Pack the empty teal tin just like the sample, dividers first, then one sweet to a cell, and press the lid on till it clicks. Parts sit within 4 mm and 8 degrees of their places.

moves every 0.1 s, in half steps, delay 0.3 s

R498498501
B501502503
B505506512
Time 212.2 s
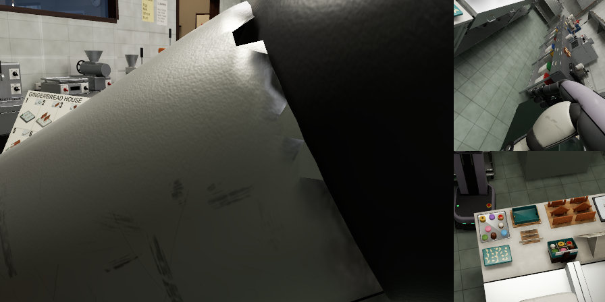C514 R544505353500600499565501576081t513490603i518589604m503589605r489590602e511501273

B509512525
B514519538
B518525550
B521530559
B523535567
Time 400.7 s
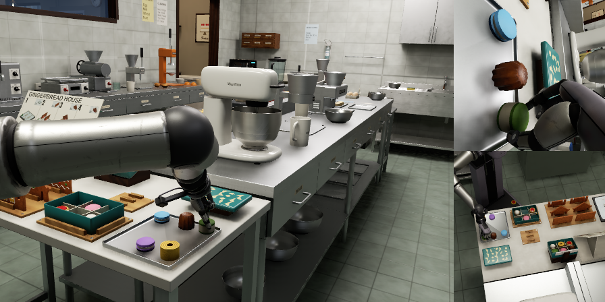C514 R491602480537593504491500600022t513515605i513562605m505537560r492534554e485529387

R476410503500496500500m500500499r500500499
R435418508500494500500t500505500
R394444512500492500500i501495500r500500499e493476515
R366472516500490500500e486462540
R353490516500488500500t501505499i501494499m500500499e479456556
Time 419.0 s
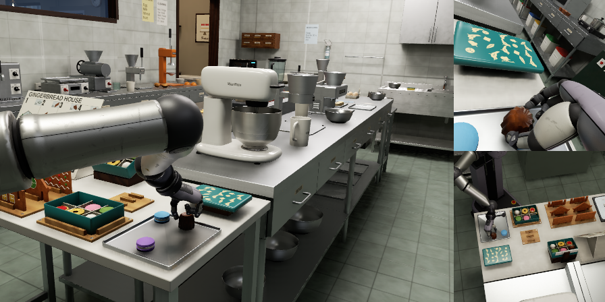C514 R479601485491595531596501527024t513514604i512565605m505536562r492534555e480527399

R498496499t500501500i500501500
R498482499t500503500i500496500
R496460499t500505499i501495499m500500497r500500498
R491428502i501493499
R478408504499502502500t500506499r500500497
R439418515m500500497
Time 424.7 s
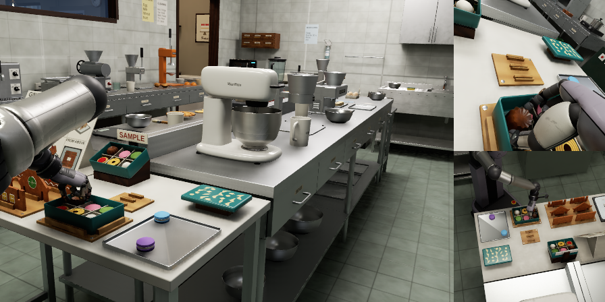C514 R403599501492595531598501521022t513515604i513562605m505536556r492535550e432523437

R501458498
R499470498m500500501
R498480499
R496488499
hold
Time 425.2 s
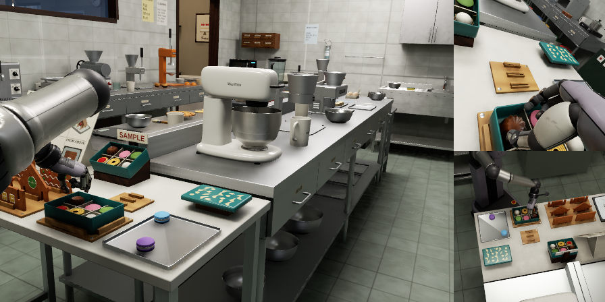C514 R403592501492595531598501522022t513515604i513564605m505536561r492534555e434520436

hold
hold
R507476483490500499500
R518454468478500496500
R533442445467500492500
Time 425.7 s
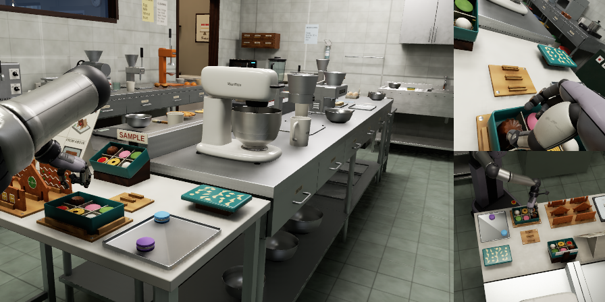C514 R403589501492595531598501521022t513515604i513564605m505536562r492534556e434519435

R540446429459500490500
R540458429461500490500
R537468438467500492500
R528478454476500495500
R520484468485500495500
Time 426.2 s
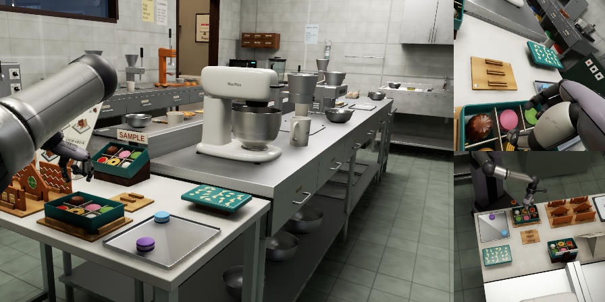C514 R409581492496599514598501521022t513515604i513564605m505536562r492534556e439513432

R513490479490500497500
R508494486
R503496490
R502498494498500499500
hold
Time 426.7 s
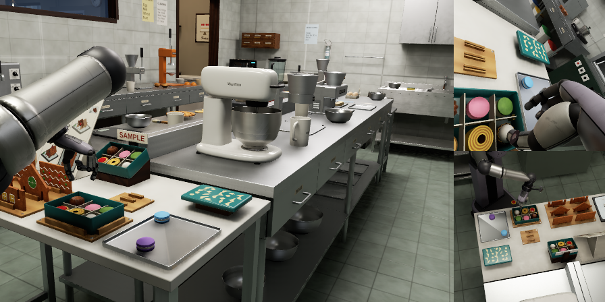C514 R414577483499600500598501521022t513515604i513564605m505536562r492534556e444510429

hold
hold
R536496507500520506500
R571496515498540514500
R599494524499562523500
R607496526500574527500
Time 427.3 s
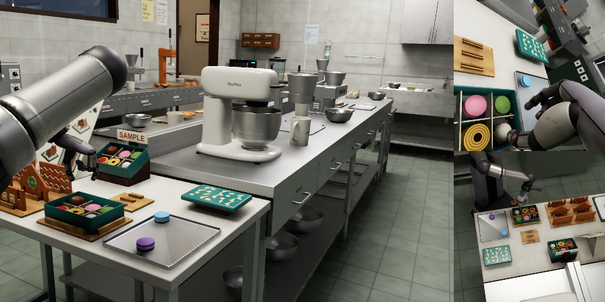C514 R415577482499600498598501521022t513515604i513564605m505536562r492534556e444510429

R601496524504582528500
R594496520508584530500
R590496515510584528500
R586496511515584527500
R583498510518584524500
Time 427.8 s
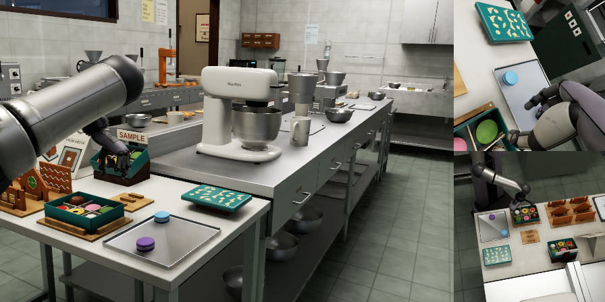C514 R434577487482598503595518475022t513515604i513564605m505536562r492534556e452513426

R579498514521584521500
R578500513523582520500
R578502513524582516500
R578502513527582514500
R575502514528584511500
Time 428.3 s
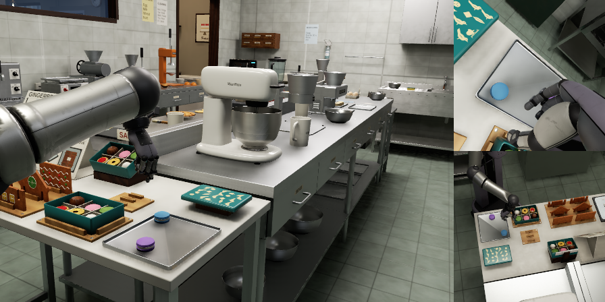C514 R452577491473592528559539429022t513515604i513564605m505536562r492534556e460518422

R578502513529584507500
R579502514530584503500
R585502515532584499500
R586504520530582497500
R574516518525570495500
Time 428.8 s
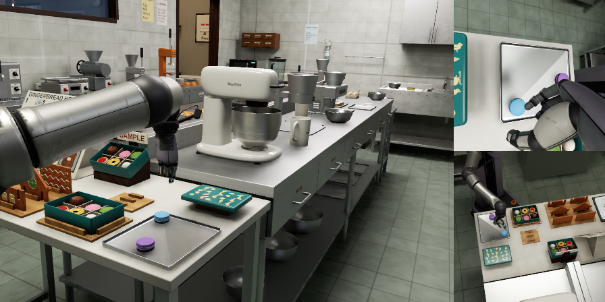C514 R468577495492582557507558419022t513515604i513564605m505536562r492534556e466521417

R561526514519554493500
R543528509512538493500
R530522505510526495500
R518516501507518498500
R510510501505512497500
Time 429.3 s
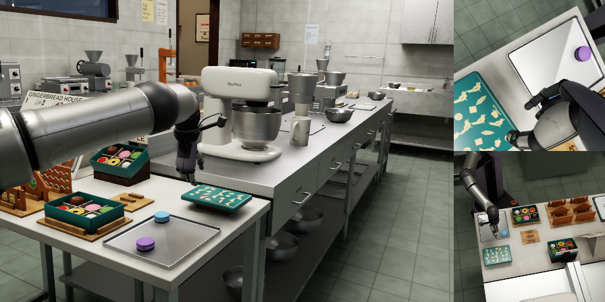C514 R485581499526570567471572436022t513515604i513564605m505536562r492534556e469523415

R504506499502506499500
hold
hold
hold
hold
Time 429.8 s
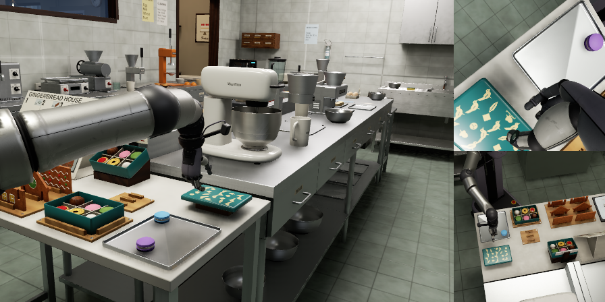C514 R489584500535567566466575443022t513515604i513564605m505536562r492534556e469525415

Rt500497501i500504501m500500504r500500501
Rt500490501i501512501m499501517r500499511
Rt500481500i504520500m498519535r499507532
Rt500478498i505520498m498547538r497537545
Rt500483498i504514498m499546526r497551536
Rm500536509r499545516
Rm500517500r500525502
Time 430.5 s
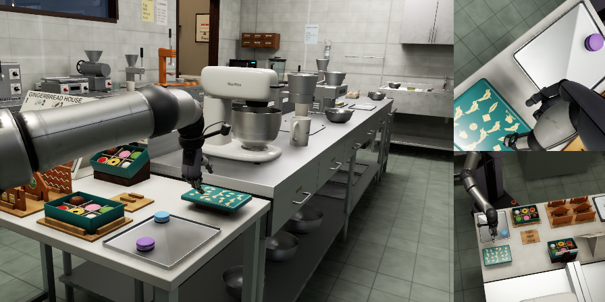C514 R489584500535567566466575443037t513506605i514575607m504538580r492532568e469525415

Rr501513498
hold
R498502499t500507501i500493501m500492500r500495499
R498512499t500512501i500488501m500488500r500489499
R501530502t500515501i500487500m500488500r500489500
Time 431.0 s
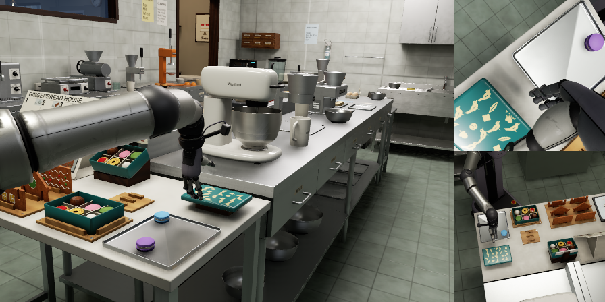C514 R489584500535567566466575443081t513489603i518589604m503588605r489586603e469525415

R507552511t500513500i500489500m500488500r500489500
R511564518t500512500i500489500m500488500r500488500
R510568522t500505500i500497500m500498500r500492500
R506560521502500499500t501519498i500489499m500495499r500493500
R504546516505500497500t500504500i500496500m500496500
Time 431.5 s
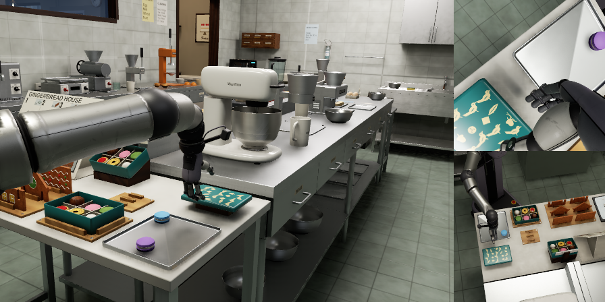C514 R489588500535567566466575443059t513504605i517574605m503576605r490577602e468527417

R505532512510500495500t501515498i500491499m500493499
R507520512512500493500t499495500i500501500m500497500
R509512513516500490500
R508504515521500487500t499492501
R508494515526500485500
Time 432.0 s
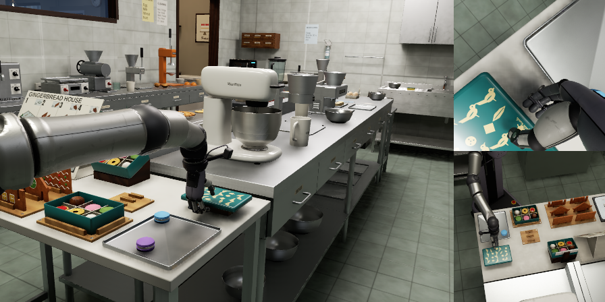C514 R491600505536565567466576444034t513518604i517564605m503566605r490566602e463534422

R507486511532500483500
R503482505535500481500
R499484502532500483500
R496486501527498485500e525492472
R496490499520498489500e517494478
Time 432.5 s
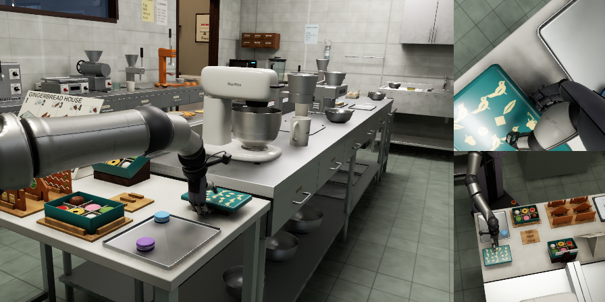C514 R494601508541550576474586457039t512513604i517565605m503565605r490566602e466534419

R496492499514500494500e513500485
R498494499509500497500
R498496499505500497500
R498498499
hold
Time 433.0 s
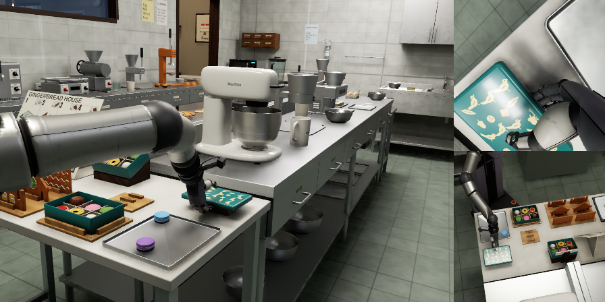C514 R494598509545531584483595474040t512513604i517565605m503565605r490566602e471531414

hold
Rt500506500i500495500m500496500r500495500
hold
Rm500496500r500495500
Rt500505500i500496500m500496500r500494500
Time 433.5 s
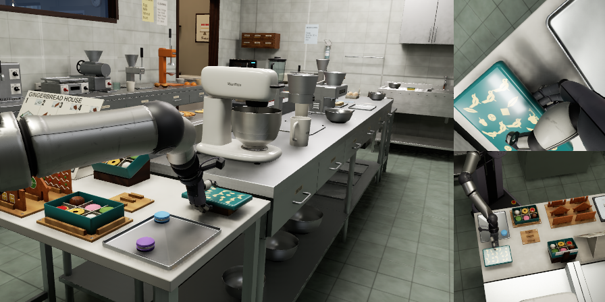C514 R494598509545529585484596476039t512513604i517565605m503565605r490566602e471531414

Rt500504500i500496500m500496500r500494500
Rt500504500i500496500m500496500r500494500
Rt500504500i500496500m500495500r500494500
Rt500505500i500496500m500495500r500494500
Ri500496500m500495500r500494500
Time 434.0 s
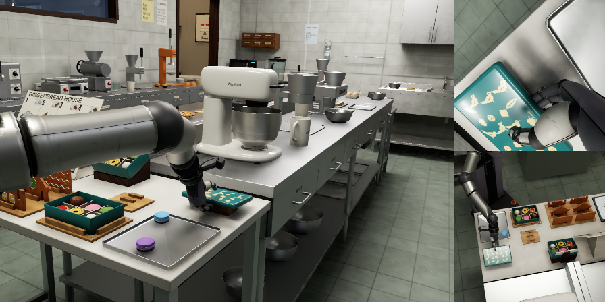C514 R494598509545529584484596476026t512521605i517558605m503560605r490557602e472531414

Rt500505500i500496500m500494500r500494500
Rt500505500i500495500r500494500
Rt500505500i500495500m500494499r500494499
Rt500505500i500495500m500493499r500495499
Rt500505500i500494500m500493499
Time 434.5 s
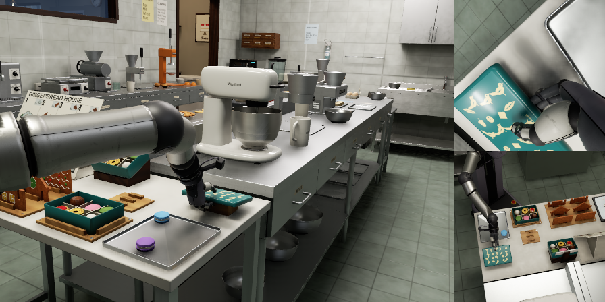C514 R494598509545529584484596475016t513527605i517553605m503557606r490548603e472531413

Rt500502500i500493500m500494500r500499500
Rt500500499i500491499m500494499
R503492505507500496500i500490498m500494499
R503482503516500490500m500494500
R501470502526500485500i500492498
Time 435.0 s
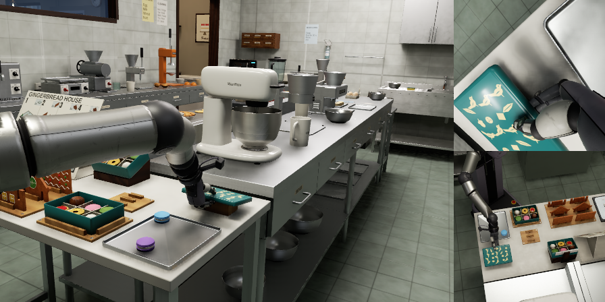C514 R493598509545529584484596475006t513531605i518551607m503549606r489544603e472531413

R499460504532500483500t500503500i499491498m500501500
R494450500530500484500t501509498i499494498m500501499r500498499
R494430500522498490500t502515495i499492497m500499498r500498499
R481420494t502515494i499491496
R453424484503498497500t501515494i499490496m501496498r500498499
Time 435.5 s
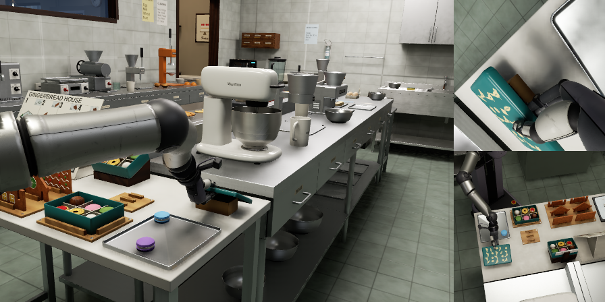C514 R494593510547514587491599489002t512530605i518544606m503545605r490544602e474530411

R419440471499500498500i499489496
R393460461497500497500t501514495
R379478457m500498499
R377490457496500499500
R376496454496498499500
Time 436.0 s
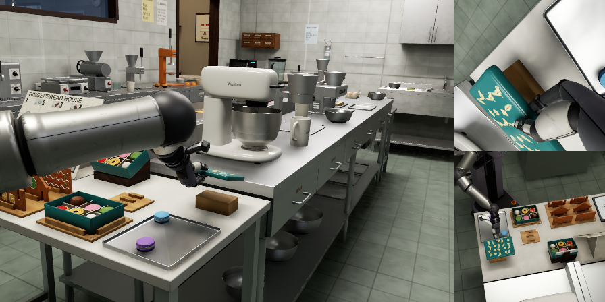C514 R486579507547507588495600495000t513532604i517544606m504544604r489543602e477526405

R372498453
R368500452497498497500
R370502452
R372502453497500497500
R373502455496500499500
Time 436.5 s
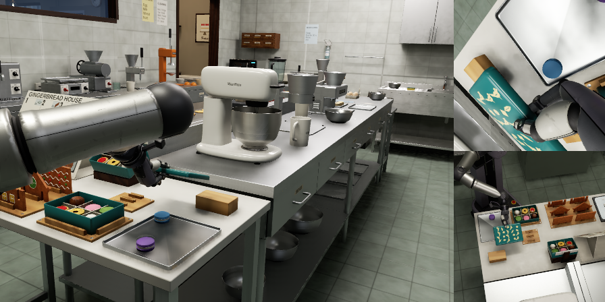C514 R460578497546509588496600492000t512531604i517543606m504544604r489543602e476523406

R373502455496498499500
R372502455496498499500
R375502458496498499500
R384502463
R403504469498500499500
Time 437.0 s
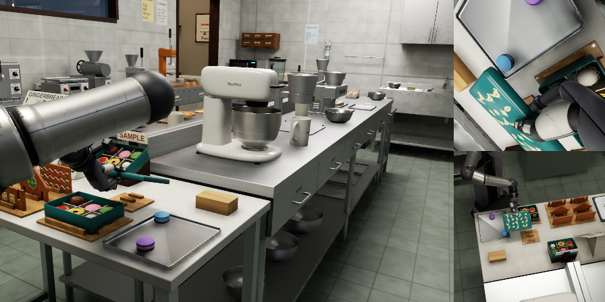C514 R434578488545510589498599490000t512531604i517543606m504544604r489543602e467519416

R432508477
R457512485
R473512492
R483510495
R489506497
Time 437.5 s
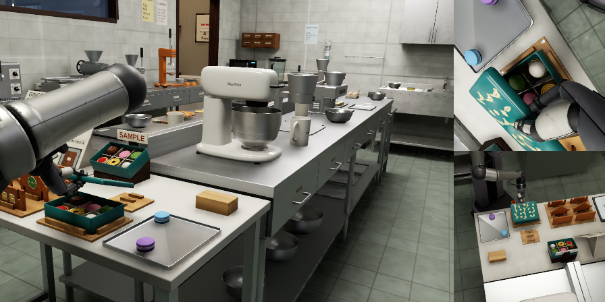C514 R413580481545511588498599488000t512531604i517543606m504544604r489543602e453517427

R493502496
R495500496
hold
hold
hold
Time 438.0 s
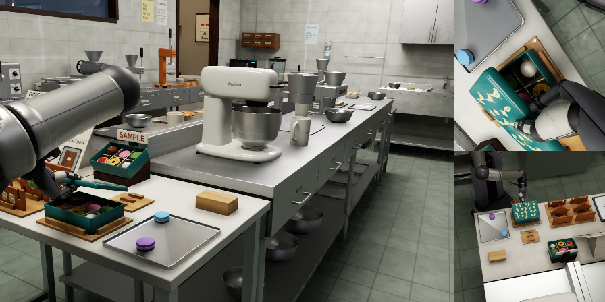C514 R411582480545511588498599488000t512531604i517543606m504544604r489543602e450518429

R499508498505502504500
R501518496512504510500
R501526496517506513500
R499528496519506514500
R497528495t502516494i500491496m500499500
R495526496
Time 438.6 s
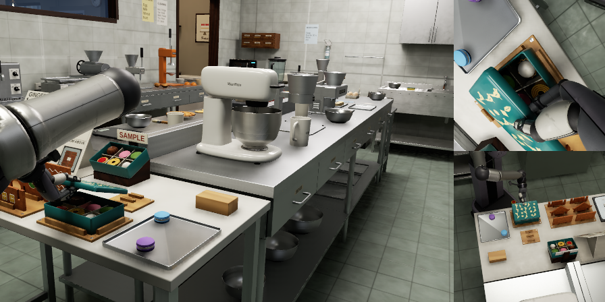C514 R411583480546510588495600492000t512531604i517543606m504544604r489543602e450519429

R492522498501500498500
R490520497498498493500
R490516497495496490500
R493514496493496489500
R495508496484496499500
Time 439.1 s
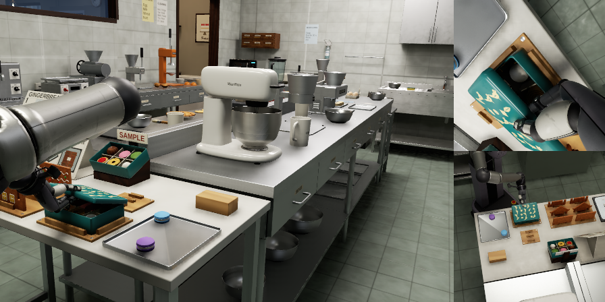C514 R410589480548506588490600498000t512531604i517542605m504544604r489543602e450523430

R497504497472498508500i500493497m500501500
R499500498469500514500
R500498500473500515500
R498496499479500513500t501518493i499494498m500499499
R498496499483500509500
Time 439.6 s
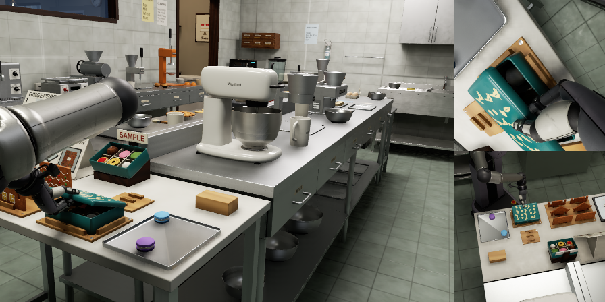C514 R409591479546515588492599488000t513530605i518541605m504542604r489542601e449523431

hold
R498500501491500503500
hold
R498500499
hold
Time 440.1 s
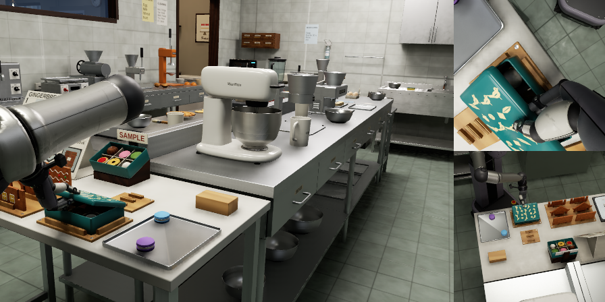C514 R409591479544528585485596476000t513530605i518543606m504542603r489541601e452522429

hold
R496496499495500503500t500509497i499496499
R494494498492500506500t500499500i501500500
R491496495487500509500t500499500i500501500m500502500r500502500
R488500492483500509500t500498500i500503500m500504500r500503500
R487502488480500511500t500498499i500506501m500505500r500505500
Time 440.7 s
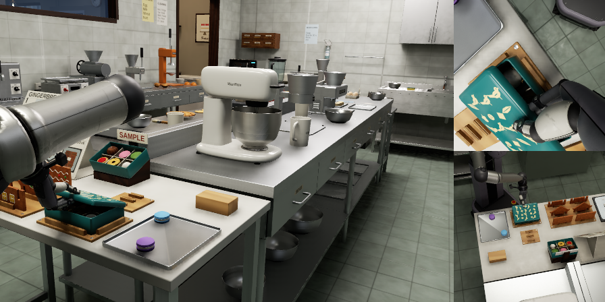C514 R409591479544530584484595474000t513530605i518543606m504542603r489541601e452522429

R486504485478500512500t500495499i500512499m500509501r500511500
R485502481477500514500t499494499i500514498m500510502
R487502481475500513500i499516498m500509502r500510501
R489506482474500515500t500499500i499506499r500506501
R492508485474500515500t500502500i500500501r500504501
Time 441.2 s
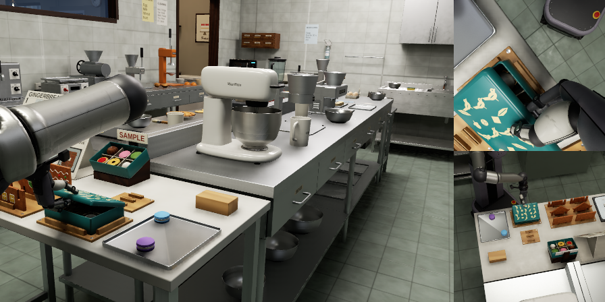C514 R407591478542543580478590463011t513524605i518548607m504547603r489547601e453522428

R493512489475500513500
R494512492478500512500
R497516497480500511500i500499500
R500518500483502509500
R500514500
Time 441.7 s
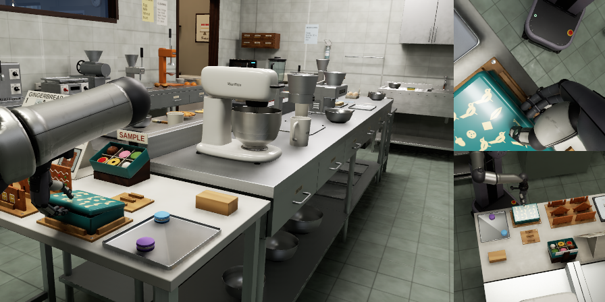C514 R405593474536561571469579447023t513521604i518558606m504556605r489557602e455523427

R499506496
R495500490
R493496488
R493484489
R494468492
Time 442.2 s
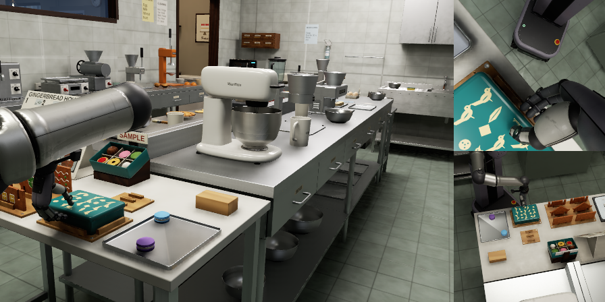C514 R405597473533570563464571439022t513522604i518557606m504556605r489558602e455525427

R495454496
R497448503498500499500
R508458521493500502500
R521472542488500507500
R531490557483500509500
